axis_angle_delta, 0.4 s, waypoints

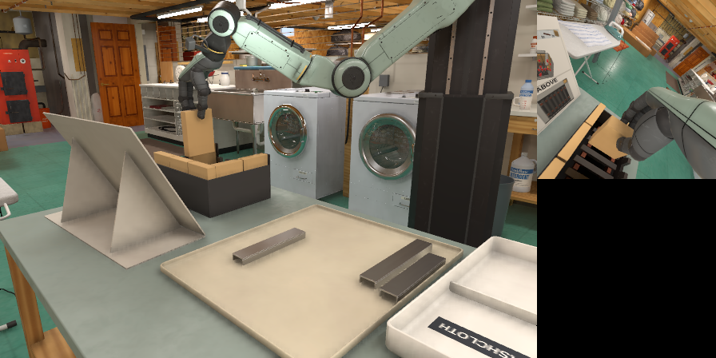R 397 -649 245, 0 1 -100, -31 -95 -1, 19, tips 19 37 148, 30 74 150, 8 75 150, -14 52 67. Base. Camera 1277 37 370, -85 -45 -28, -46 89 -2

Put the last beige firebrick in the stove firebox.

position: -1.3 -6.2 -6.0; rotation: -0.06 -0.01 -1.00 7.8; gripper: 0.5; thumb: 0.3 3.1 -1.2; index: -0.2 -1.7 -0.6; middle: -0.1 -1.7 -0.7; ring: 0.0 0.0 0.0
base: 0.0 0.0 0.0
